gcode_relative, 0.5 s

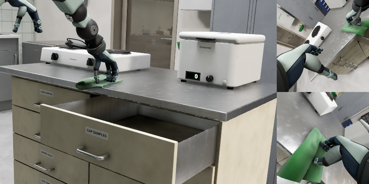R 603 -194 178, 0 0 -100, 100 2 0, 44, tips 13 12 104, 18 68 105, 4 68 105, -10 68 102. L 459 35 338, 0 0 -100, -100 0 0, 81, tips 13 10 103, 18 -89 104, 3 -89 105, -11 -90 102. Camera -291 -1030 388, 78 59 -20, 61 -79 5

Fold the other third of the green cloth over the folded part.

T1 G91 G1 X-13.1 Y-4.2 Z1.1 A0.0 B-0.4 C-34.9 S45.1
T1 M100 (thumb) -0.3 -1.1 -0.3
T1 M100 (index) -0.9 -0.9 -0.2
T2 G91 G1 X0.0 Y0.4 Z0.0
